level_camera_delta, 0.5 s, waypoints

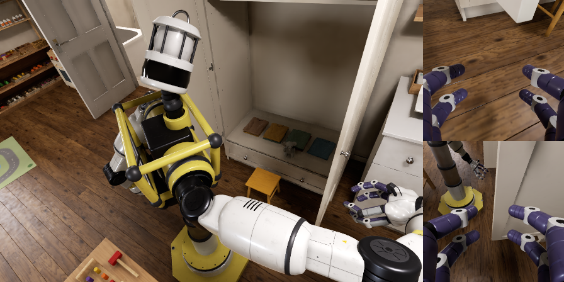R 487 1040 608, -58 60 55, 65 -5 75, 62, tips 29 -44 235, 29 43 234, -29 43 234, -29 -44 235. L -434 1725 1275, 67 62 41, 53 -1 -85, 117, tips 29 71 234, 29 -71 234, -29 -71 235, -29 72 235. Camera 1881, -10 68 72, 99 15 0

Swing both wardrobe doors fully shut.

R570620554500547501499t500501500i500500500m500500500r500500500 L445441622511490496501t500499500i500500500m500500500r500500500
